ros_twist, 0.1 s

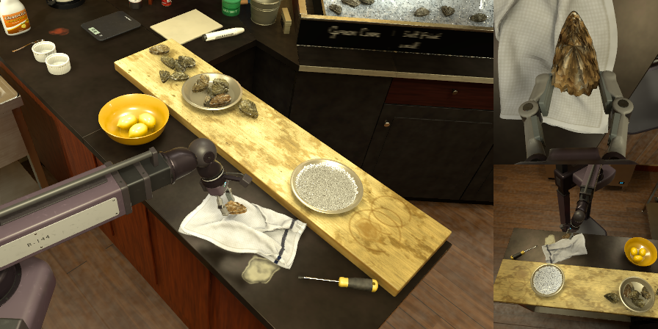R 356 -522 82, -11 -37 -92, -96 27 0, 39. Camera -454 -525 1093, 69 -3 -72, 2 -100 6

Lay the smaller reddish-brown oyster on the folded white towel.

twist: {linear: {x: -0.004, y: -0.002, z: -0.066}, angular: {x: 0.00, y: 0.00, z: 0.00}}
gripper: {position: 0.026}
